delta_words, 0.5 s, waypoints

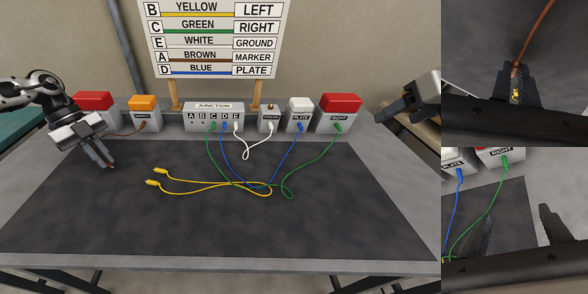R 384 215 326, 1 86 50, 100 0 -3, 66. L -307 355 325, 42 87 -27, 54 0 84, 11. Base. Head 0 43. Camera 387, 0 68 73, 100 0 0

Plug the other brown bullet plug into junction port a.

R right 0 L right 37 up 23 away 9 ccw 17 close 11 B500500500
